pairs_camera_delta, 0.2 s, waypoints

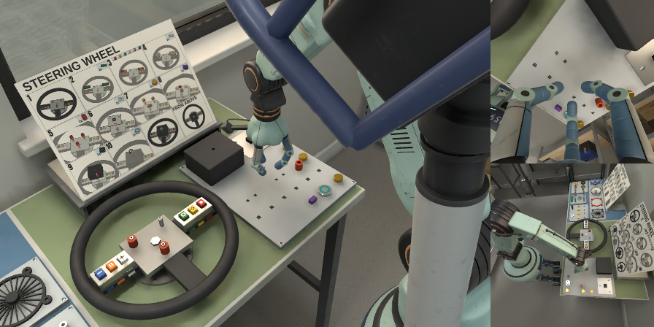R 54 2 1078, 4 73 68, 51 -60 62, 32, tips 0 -24 146, 21 12 147, -21 12 147. Base. Camera 823, -5 -73 -68

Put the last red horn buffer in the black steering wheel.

position x=+32 y=-21 z=+22 rotation rx=-0.2 ry=-1.4 rz=-1.4 grip=+1 index index_x=+1 index_y=+1 index_z=+0 middle middle_x=+0 middle_y=+0 middle_z=+0 | base forward=+0 left=+0 turn_left=+0.0
